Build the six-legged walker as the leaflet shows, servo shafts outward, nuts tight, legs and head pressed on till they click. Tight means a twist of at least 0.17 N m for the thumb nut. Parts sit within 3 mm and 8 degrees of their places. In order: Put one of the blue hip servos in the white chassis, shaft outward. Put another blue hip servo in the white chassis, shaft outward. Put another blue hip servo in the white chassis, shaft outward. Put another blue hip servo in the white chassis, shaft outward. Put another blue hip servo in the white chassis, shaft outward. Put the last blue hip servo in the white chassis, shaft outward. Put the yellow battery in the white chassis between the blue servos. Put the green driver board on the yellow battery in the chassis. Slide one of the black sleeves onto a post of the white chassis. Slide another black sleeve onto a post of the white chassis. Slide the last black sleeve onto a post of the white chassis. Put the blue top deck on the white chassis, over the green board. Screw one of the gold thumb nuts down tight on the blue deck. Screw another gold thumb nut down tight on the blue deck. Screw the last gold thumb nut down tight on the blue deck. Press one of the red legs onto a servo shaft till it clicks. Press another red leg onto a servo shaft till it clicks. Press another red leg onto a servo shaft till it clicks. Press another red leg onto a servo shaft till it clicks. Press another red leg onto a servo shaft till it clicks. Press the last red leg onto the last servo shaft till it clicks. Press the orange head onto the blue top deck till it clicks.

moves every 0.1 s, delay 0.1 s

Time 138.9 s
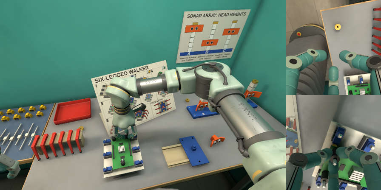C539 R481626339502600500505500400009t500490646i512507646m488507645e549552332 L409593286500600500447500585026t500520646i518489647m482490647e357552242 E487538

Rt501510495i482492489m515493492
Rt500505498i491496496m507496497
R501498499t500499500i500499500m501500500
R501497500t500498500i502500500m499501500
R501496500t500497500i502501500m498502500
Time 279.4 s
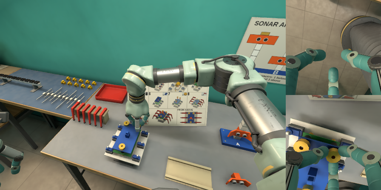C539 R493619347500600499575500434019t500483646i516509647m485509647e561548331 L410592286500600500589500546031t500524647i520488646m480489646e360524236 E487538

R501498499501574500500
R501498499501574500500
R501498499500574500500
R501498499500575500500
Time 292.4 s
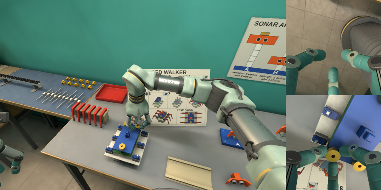C539 R493619347500600500407500537026t500479647i518511646m482510647e561566330 L410592286500600500589500546031t500524647i520488646m480489646e360524236 E487538

Rm499501500
Rt500499500i501500500
R501499498500490500500
R501499499500475500500m500501500
R501498499500456500500
R502498499500442500500
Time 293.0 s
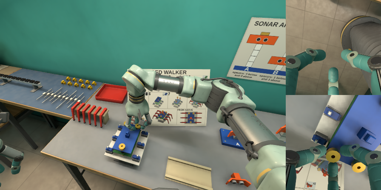C539 R493619347500600500403500522028t500478647i519511646m481511647e561565330 L410592286500600500589500546031t500524647i520488646m480489646e360524236 E487538

R502498499500432500500
R501498499500428500500
R501499499500427500500
R501499499500427500500
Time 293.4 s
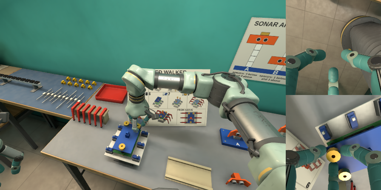C539 R493619347501600500413500450028t500478647i519511646m481511647e562558331 L410592286500600500589500546031t500524647i520488646m480489646e360524236 E487538

R501499499500426501500
R501498499500426501500
R501499499500426500500
R501498499500426500500
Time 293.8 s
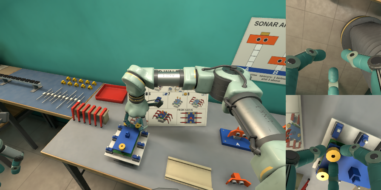C539 R493619347500600500479500402028t500478647i519511646m481511647e562553331 L410592286500600500589500546031t500524647i520488646m480489646e360524236 E487538

R501499499500426500500
R502498499500426500500
R502499499500427500500
R501499499500427500500e496492500
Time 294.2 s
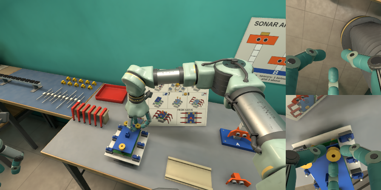C539 R493619347500600500559500419028t500478647i519511646m481511647e561547331 L410592286500600500589500546031t500524647i520488646m480489646e360524236 E487538

R501499500500426500500
R501499499500426500500
R501499500500426501500
R501498499500426500500
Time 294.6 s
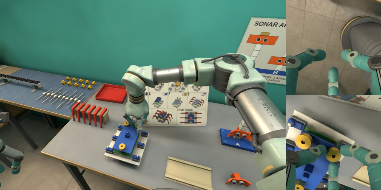C539 R493619347501600500599500489028t500478647i519511646m481511647e560544331 L410592286500600500589500546031t500524647i520488646m480489646e360524236 E487538

R501498499500426500500
R501498499500426500500
R501498499500426500500
R502499499500426500500
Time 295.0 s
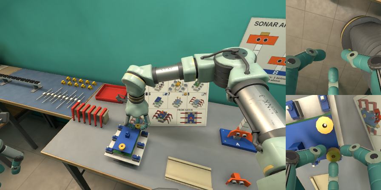C539 R493619347500600500575500566028t500478647i519511646m481511647e559540330 L410592286500600500589500546031t500524647i520488646m480489646e360524236 E487538

R502499499500427500500
R502499499500427500500
R501500499499426500500
R501499499500427500500
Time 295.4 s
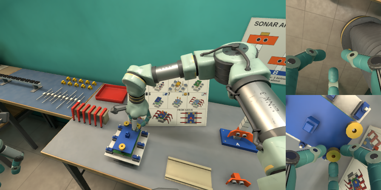C539 R493619347500600500501500600028t500478647i519511646m481511647e558537330 L410592286500600500589500546031t500524647i520488646m480489646e360524236 E487538

R501499499500445500500
R501499499500468500500
hold
hold
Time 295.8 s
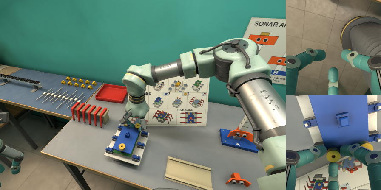C539 R493619347500600500446500584028t500478647i519511646m481511647e558536330 L410592286500600500589500546031t500524647i520488646m480489646e360524236 E487538

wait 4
R501500499
hold
hold
hold
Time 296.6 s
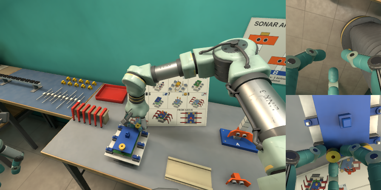C539 R493620347500600500445500584028t500478647i519511646m481511647e557536330 L410592286500600500589500546031t500524647i520488646m480489646e360524236 E487538

Rt500502500i498499500m502499500
Rt500505500i496498500m504498500
hold
Rt500505500i496498500m504497500
Rt500499500i496498500m500499500
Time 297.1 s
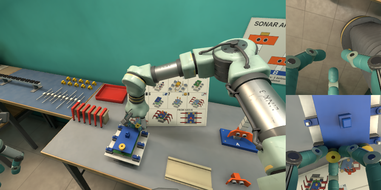C539 R493619347500600500445500584021t500481647i515509647m483510647e557536330 L410592286500600500589500546031t500524647i520488646m480489646e360524236 E487538

Rt500504498i496498498m505497498
Rt500508496i492495495m510494495
Ri492495495
hold
R501498499500511500500
R501498499500525500500
R501498499500544500500
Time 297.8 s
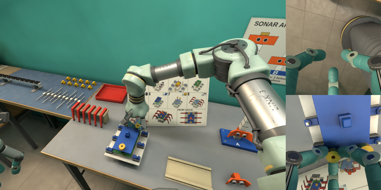C539 R493620347500600500450500586019t500482646i515508646m485509647e557537330 L410592286500600500589500546031t500524647i520488646m480489646e360524236 E487538

R501499499500558500500
R501499499500568500500
R501499499501572500500
R502498499501573500500t500508496i490496495m510492494
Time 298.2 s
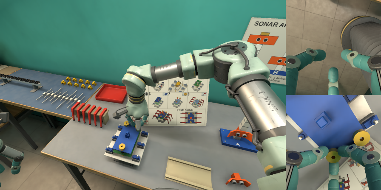C539 R493620347500600500511500599019t500482646i515508646m485510647e558539330 L410592286500600500589500546031t500524647i520488646m480489646e360524236 E487538

R502498499501574500500t500509496i488495495m511492494
R502499499500574501500t500510496i488495494m511491493
R501498499500574501500
R501499499500574500500i487495494
